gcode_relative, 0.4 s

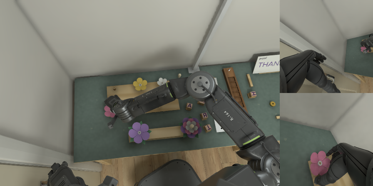R 565 83 38, 0 0 -100, 98 19 1, 44, tips 13 1 104, 13 78 105, 5 37 62, -8 34 55, -18 33 50. L 328 269 388, 0 0 -100, -94 -34 0, 81, tips 13 10 103, 18 -89 104, 3 -90 105, -11 -90 102, -24 -88 86. Base. Camera 246 120 979, 32 -19 -93, -51 -86 0

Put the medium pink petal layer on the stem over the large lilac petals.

T1 G91 G1 X0.0 Y0.0 Z0.0 A0.0 B0.0 C0.0 S31.8
T1 M100 (thumb) 0.1 7.1 0.0
T1 M100 (index) -0.1 -9.4 0.2
